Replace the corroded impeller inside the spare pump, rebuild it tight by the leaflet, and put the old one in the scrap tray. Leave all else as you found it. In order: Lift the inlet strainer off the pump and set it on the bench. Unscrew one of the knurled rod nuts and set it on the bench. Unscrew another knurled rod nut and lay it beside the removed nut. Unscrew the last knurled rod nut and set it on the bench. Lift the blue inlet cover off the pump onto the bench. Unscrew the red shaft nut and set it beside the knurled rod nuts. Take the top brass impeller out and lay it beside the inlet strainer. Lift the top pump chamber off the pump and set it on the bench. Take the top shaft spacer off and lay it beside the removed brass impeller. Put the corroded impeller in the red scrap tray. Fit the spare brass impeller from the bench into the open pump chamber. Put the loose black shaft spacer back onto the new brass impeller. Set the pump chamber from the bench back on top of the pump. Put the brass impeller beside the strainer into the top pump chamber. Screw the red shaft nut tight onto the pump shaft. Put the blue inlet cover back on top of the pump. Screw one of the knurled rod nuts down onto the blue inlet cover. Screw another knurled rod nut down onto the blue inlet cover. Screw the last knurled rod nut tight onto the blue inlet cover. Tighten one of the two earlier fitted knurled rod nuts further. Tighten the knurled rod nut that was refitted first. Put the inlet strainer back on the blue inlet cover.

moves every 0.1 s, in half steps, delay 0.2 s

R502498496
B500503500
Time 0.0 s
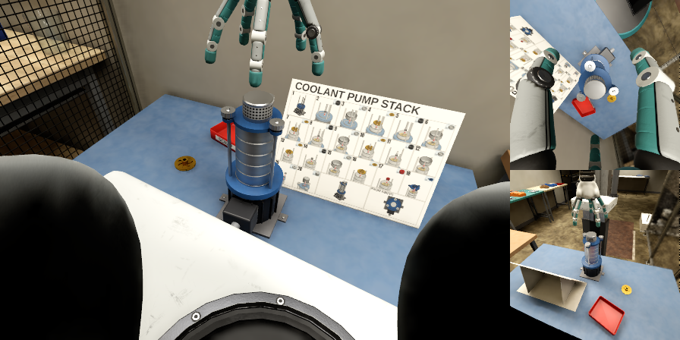C543 R505542366500600500412500548158t500410647i585472647m553573647r447573647l415472647e503433275

B501510500
B501520500
B502530500
B503539501
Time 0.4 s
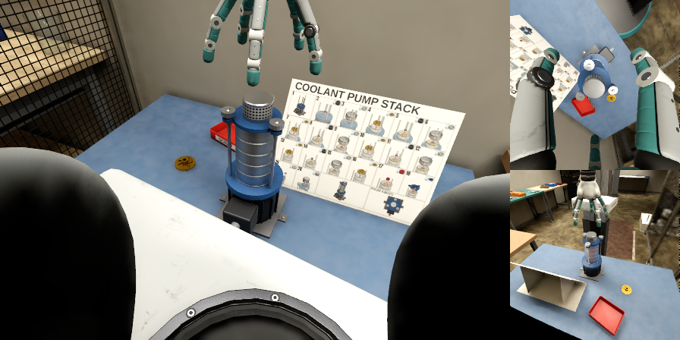C543 R504542367500600500413500548158t500410647i585472647m553573647r447573647l415472647e501433276

B503546501
B503552501
B503557500
B504560500
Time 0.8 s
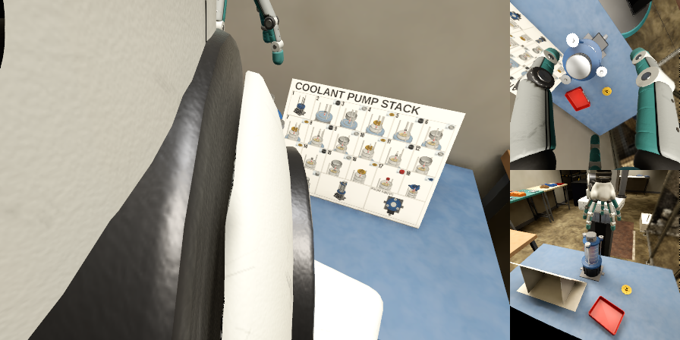C543 R488542377500600500412500548158t500410647i585472647m553573647r447573647l415472647e488433285

B504561501
B504560501
R502498498 B504558501
B503554501
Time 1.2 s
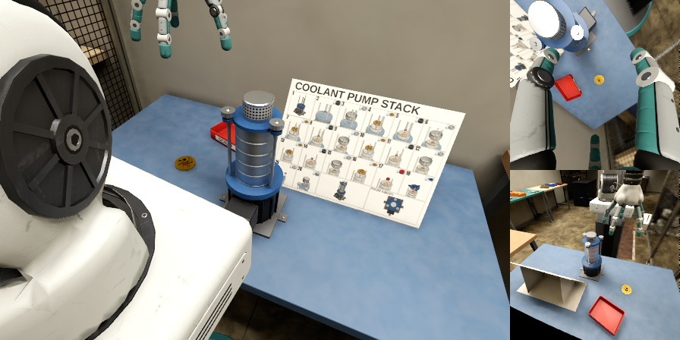C543 R465542391500600500412500548158t500410647i585472647m553573647r447573647l415472647e466433299

B503548501
B502541500
B502533500
B502524500
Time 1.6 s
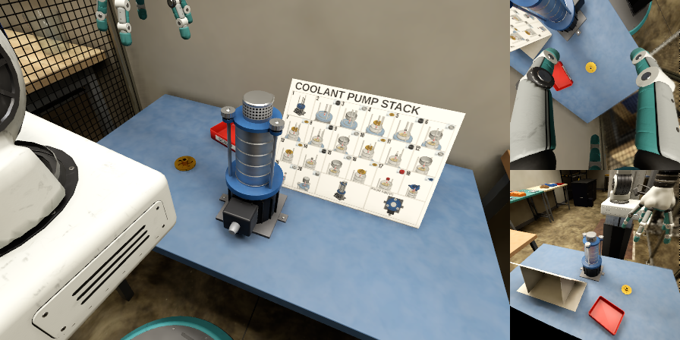C543 R446542404500600500412500548158t500410647i585472647m553573647r447573647l415472647e446433311

B501513500
hold
hold
hold
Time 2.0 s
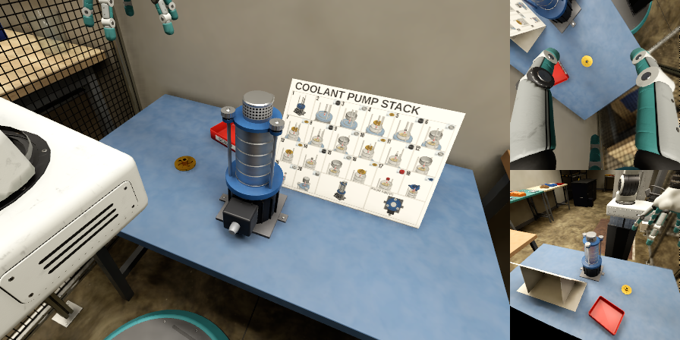C543 R438542409500600500412500548158t500410647i585472647m553573647r447573647l415472647e437433317

hold
hold
hold
hold
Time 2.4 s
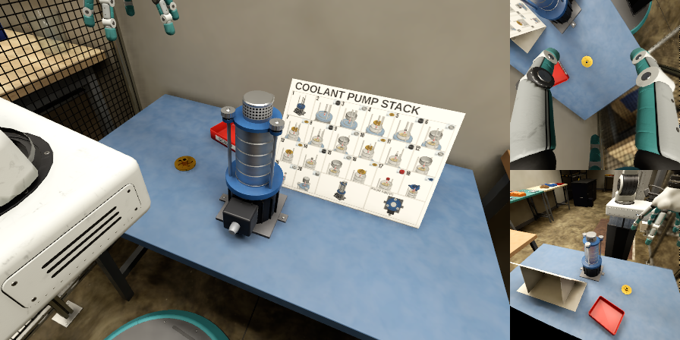C543 R439542408500600500412500548158t500410647i585472647m553573647r447573647l415472647e437433317

hold
E495501
E475505
E443510
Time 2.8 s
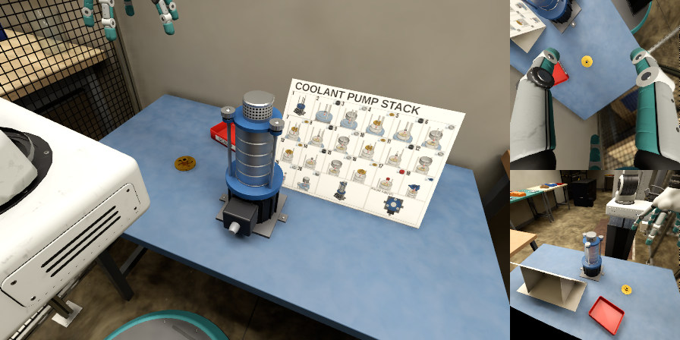C543 R439542408500600500412500548158t500410647i585472647m553573647r447573647l415472647e437433317

E410516
E386520
E377522
E384521
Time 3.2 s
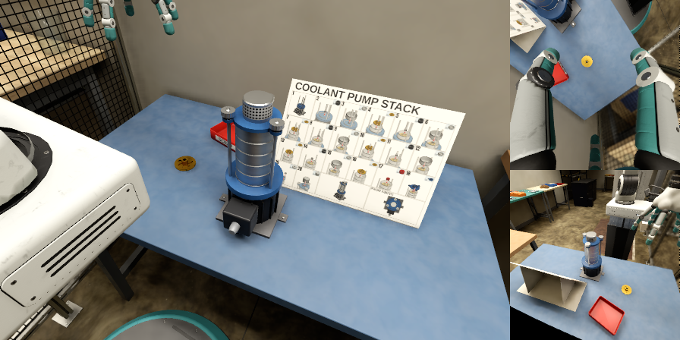C543 R439542408500600500412500548158t500410647i585472647m553573647r447573647l415472647e437433317

E408517
E443510
hold
hold
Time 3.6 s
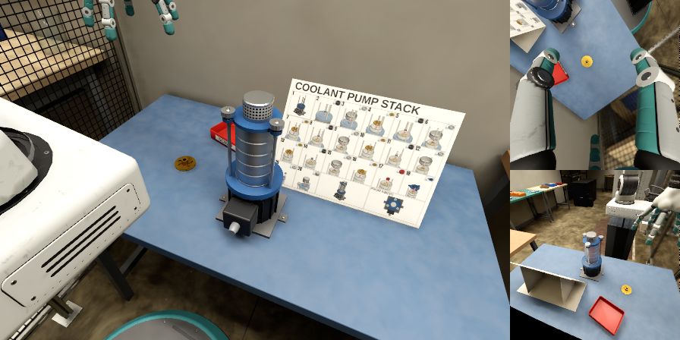C543 R439542408500600500412500548158t500410647i585472647m553573647r447573647l415472647e437433317

hold
hold
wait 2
R509498492500504500500t500502500i498501500m499499500r501499500l502501500
R522500484500510500500t500505500i495502500m497496500r503496500l505502500
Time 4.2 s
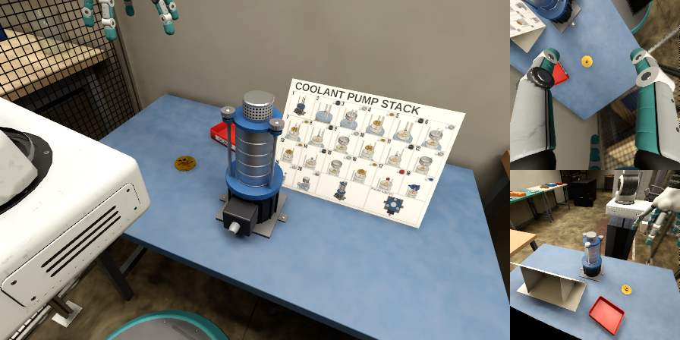C543 R439542408500600500412500548158t500410647i585472647m553573647r447573647l415472647e437433317

R542502473500518500500t500508500i492503500m495493500r505493500l508503500
R561502463500528500500t500510500i491503500m494492500r506492500l509503500
R576504455500534500500t500510500i491503500m494492500r506492500l509503500
R583504450500538500500t500507500i490503500m494492500r506492500l510503500
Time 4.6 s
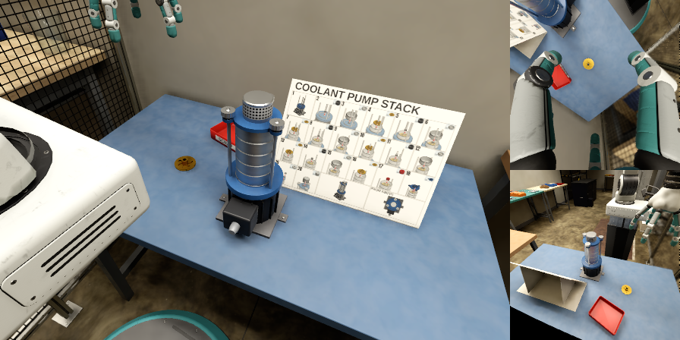C543 R443542405500600500416500554153t500415647i580474647m550568647r450568647l420474647e437433315

R587504448501540498500t500506500i490503500m494491500r506491500l510503500
R587504448501540498500t500505500i490503500m494491500r506491500l510503500
R588506447498540499500t500506500i490503500m494491500r506491500l510503500
R587506448498540499500t500507500i490503500m494491500r507491500l510503500
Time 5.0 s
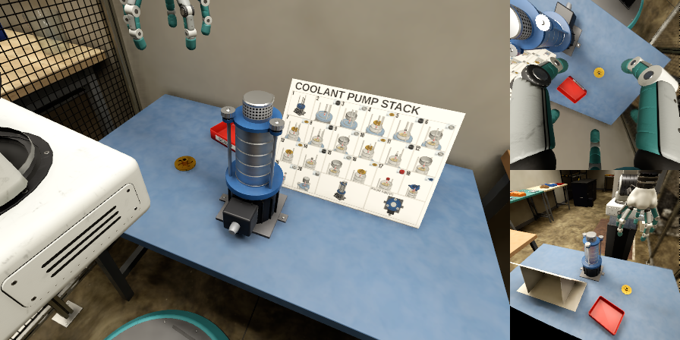C543 R461543396500600500434499575129t500426647i568478647m542558647r458558647l432478647e440431309

R587506448498540499500t500508500i489503500m493491500r507491500l511503500
R590504448500542500500t500508500i489504500m493491500r507491500l511504500
R590504448501540498500t500508500i489504500m493491500r507491500l511504500
R586506450500538497500t500508500i495502500m497496500r503496500l505502500
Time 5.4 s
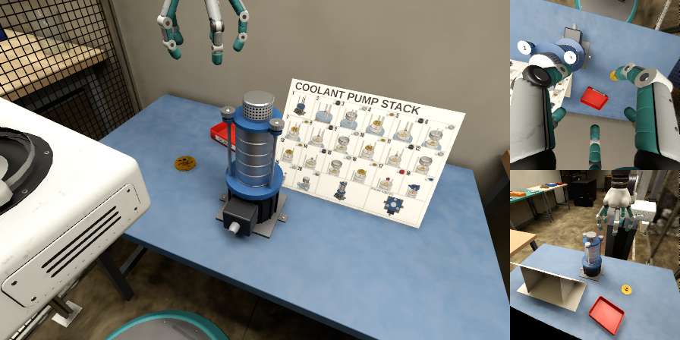C543 R480545385499600500460500592106t500435647i556482647m535547647r466547647l444482647e442431306

R575512453498534499500t500508500i495502500m497496500r503496500l505502500
R561520463498528499500t500509500i496501500m498497500r502497500l504501500
R537524479498518499500t500501499i498500499m499498499r501498499l502500499
R515522492t500512497i482506495m489484495r511484495l518506495
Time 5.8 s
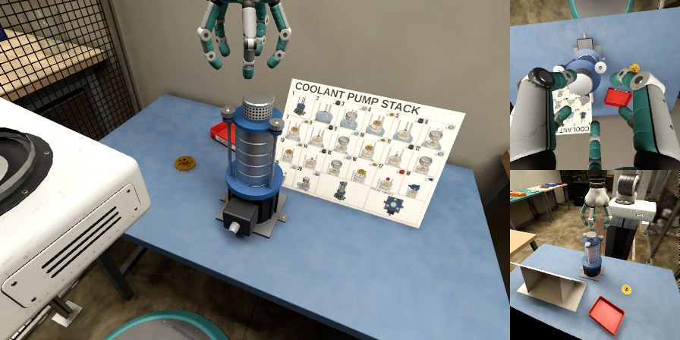C543 R496546375499600501485499599088t500443647i548485647m529540647r471540647l452485647e445431305

R503514497t500502500i499500500m499499500r501499500l501500500
R500504497t500504501
Rt500500501
hold
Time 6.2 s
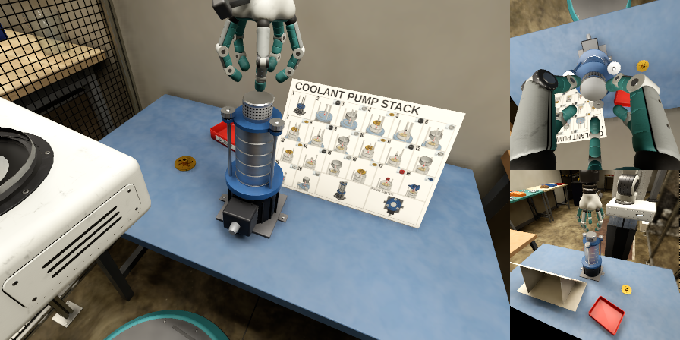C543 R503552372499600500496500600065t500454645i536488645m523531645r478531645l464488645e448432308

Rr499501500
hold
R500498497
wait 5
R501506496
R501516496501502498500
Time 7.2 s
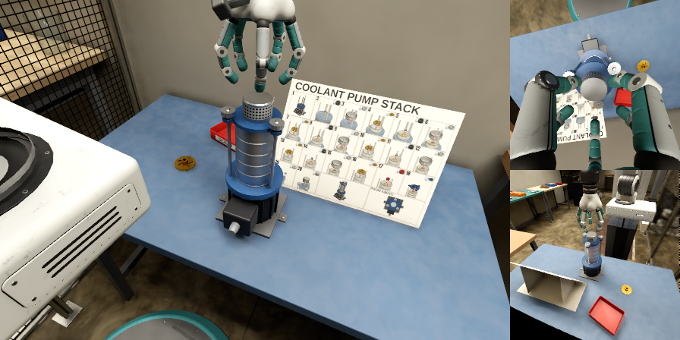C543 R503552372500600500496500600075t500454646i543486647m527537647r473537647l457486647e448432308

R501530496
R501540496
R503540497
R501534498
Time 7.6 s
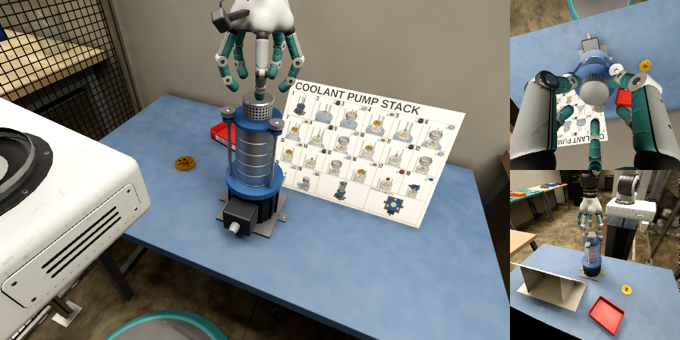C543 R503555371500600500497500600075t500454646i543486647m527537647r473537647l457486647e449432309

R500528497
R500520497t500501500i498501500m499498500r501498500l502501500
R500510497t500505500i495502500m497496500r503496500l505502500
R500504497m497496500r503496500
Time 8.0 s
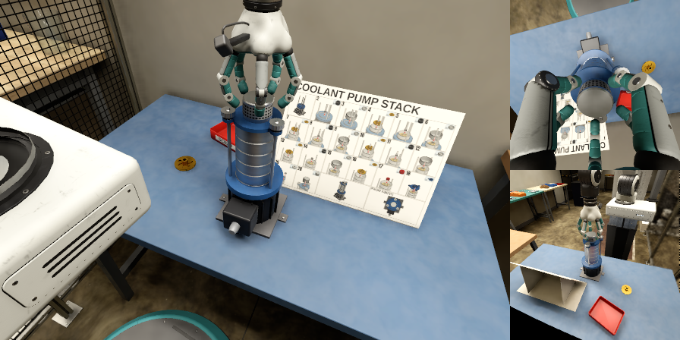C543 R503564371500600500497500600075t500454646i543486647m527537647r473537647l457486647e453434313

R500502497t500505500i495502500m497496500r503496500l505502500
Rt500505500i495502500m497496500r503496500l505502500
Rt500505500i495502500m497496500r503496500l505502500
Rt500505500i495502500m497496500r503496500l505502500
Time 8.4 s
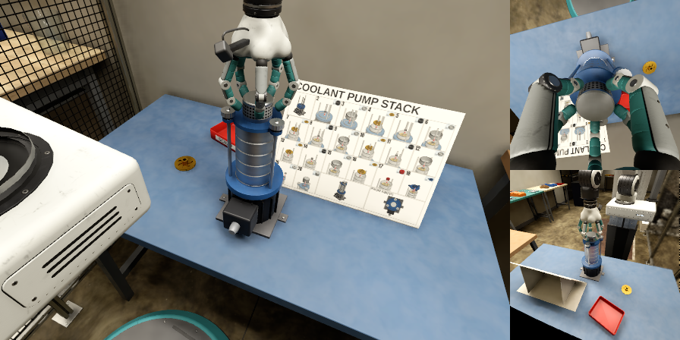C543 R503565371500600500497500600065t500460646i538488647m524532647r476533647l462488647e453434314

Rt500505500i495502500m497496500r503496500l505502500
Rt500499500i499500500m500499500r503496500l502500500
Rt500501499i497501499m498498499r501498499l503500499
Rt500510497i486504495m492488495r508490495l514504495
Rt500519493i475508489m485479489r514481490l524508489
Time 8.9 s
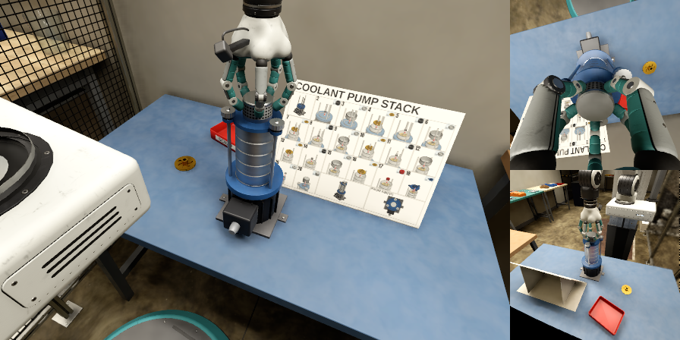C543 R503565371500600500497500600057t500463647i535489647m522530647r479528647l466489647e453434314

Rt500523490i469510484m481474484r518476485l530510484
R500496497
R500490497
R501482498
R500476497m483474485r517476485l529508485
R500476497
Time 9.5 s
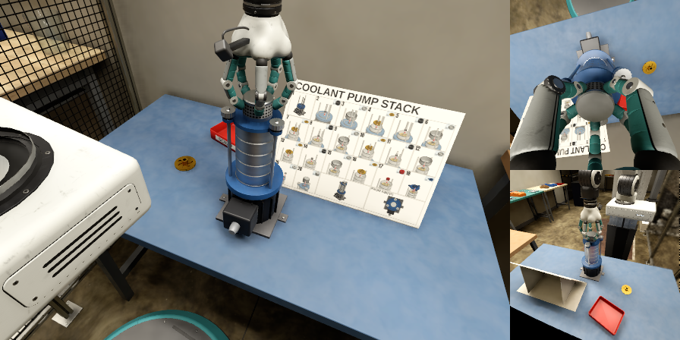C543 R503564371500600500497500600052t500466646i533489647m520529646r480527646l468490646e453434314

R500472497
R504466495
R526464483
R551470465
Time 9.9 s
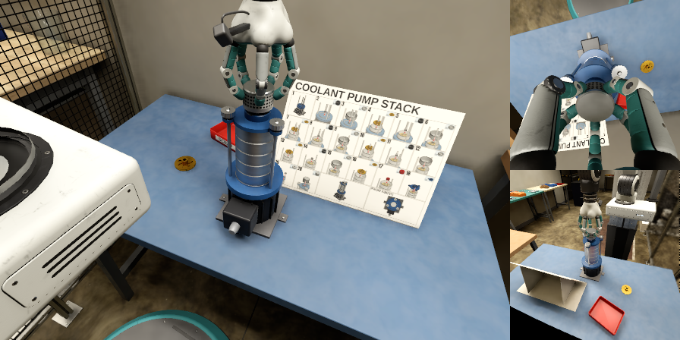C543 R503559371501600500497500600052t500465646i533489647m520528646r480527646l468490646e451433311

R573486452
R584502446
R588510444
R588514444
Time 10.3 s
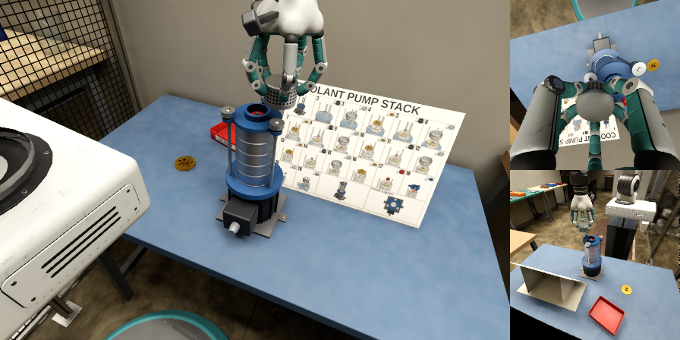C543 R513554365500600501497499600052t500465646i533489647m520528646r480527646l468490646e452433308

R585522444
R583532447
R575550453498500499500
R562568459i471511484m484474485l530507485
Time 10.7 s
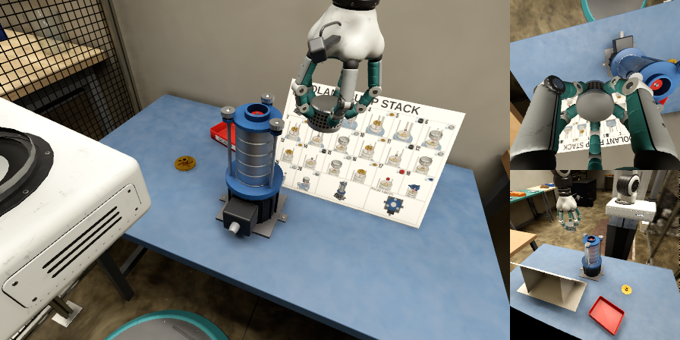C543 R534558352500600501497499600052t500466646i533489647m520528646r480527646l468490646e462435310

R545584470
R528594479
R515600489
R504602495
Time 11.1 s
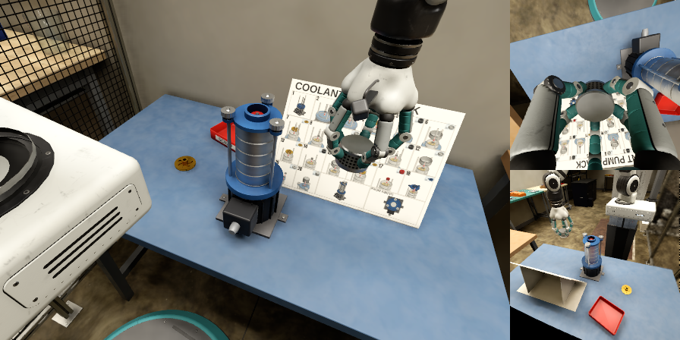C543 R547574344499600500497500600052t500465646i533490647m520528646r480527646l468490646e476442312

R498604499
R497604500
R497602500
R498600499
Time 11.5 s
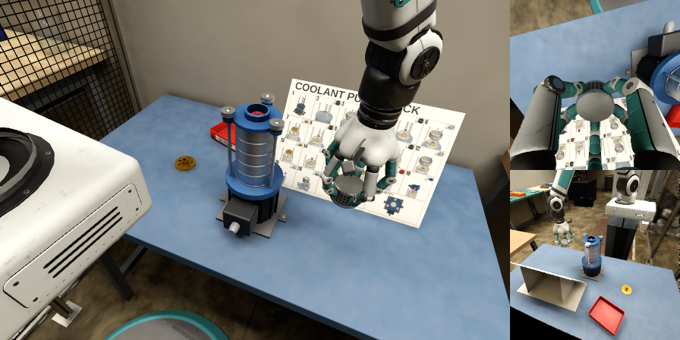C543 R548597343500600500497500600052t500465646i533490647m520528646r480527646l468490646e490452317

R498602499
R498600499
R496590499
R496574499
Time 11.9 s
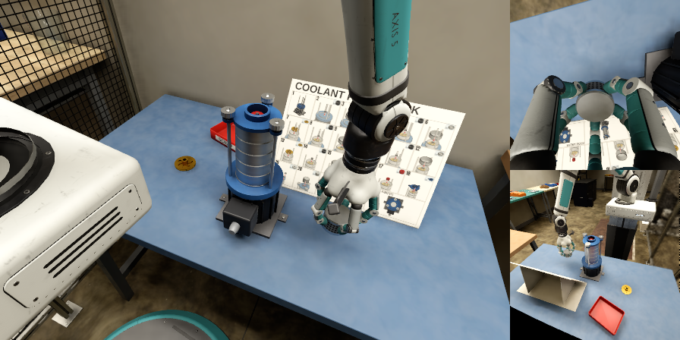C543 R548620343500600500497500600052t500465646i533490647m520528646r480527646l468490646e502466323

R498552499
R498534499
R498522499
R498516499
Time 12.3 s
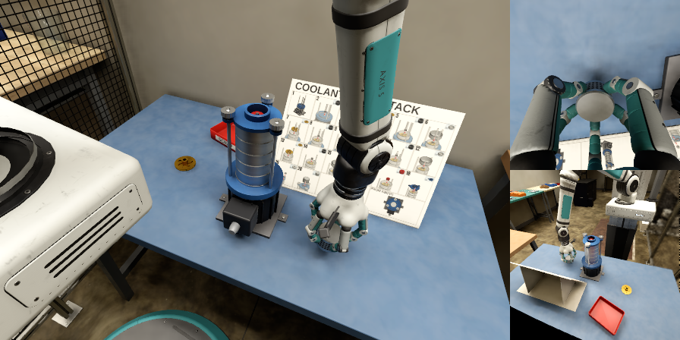C543 R548635343500600500497500600052t500465646i533490647m520528646r480527646l468490646e509479326

R498508499
hold
Rm485473485r516476486l530506485
hold
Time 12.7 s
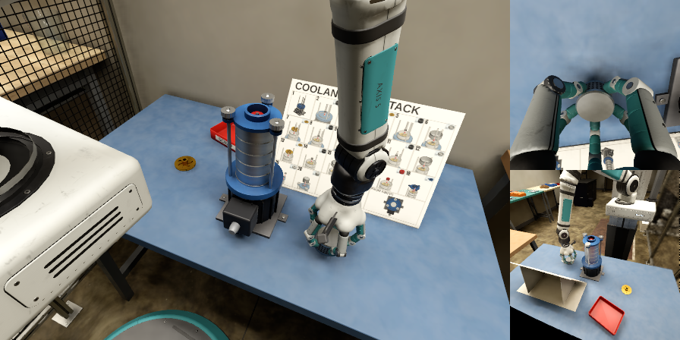C543 R548638343500600500497500600052t500465646i533490647m520528646r480527646l468490646e510483326

hold
hold
R497498500
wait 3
R498498499500504500500t500511496i484506494m492486494r509487494l516504494
R498498499500506500500t500501500i499500500m500499500r500499500l501500500
Rt500499500i501500500m500501500r500501500l499500500
